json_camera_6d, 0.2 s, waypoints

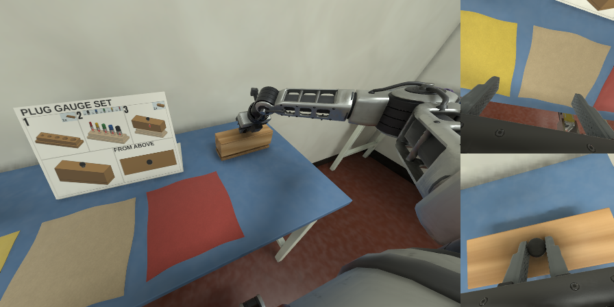R 61 -101 637, -22 23 95, 93 -25 28, 25. L -502 101 249, 0 73 68, 94 -23 25, 110. Base. Head -20 43. Camera 1332, 0 -73 -68
{"right": {"position": [0.061, -0.101, 0.637], "rotation": [-0.301, -0.940, 0.163, 0.928, -0.250, 0.277], "gripper": 0.025}, "left": {"position": [-0.502, 0.101, 0.249], "rotation": [-0.343, -0.640, 0.688, 0.939, -0.234, 0.251], "gripper": 0.110}, "base": [0.000, 0.000, 0.000], "head": [-0.349, 0.749]}

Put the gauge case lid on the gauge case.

{"right": {"position": [0.061, -0.098, 0.640], "rotation": [-0.303, -0.939, 0.161, 0.928, -0.252, 0.276], "gripper": 0.000}, "left": {"position": [-0.502, 0.101, 0.249], "rotation": [-0.343, -0.640, 0.687, 0.939, -0.234, 0.251], "gripper": 0.110}, "base": [0.000, 0.000, 0.000], "head": [-0.346, 0.747]}
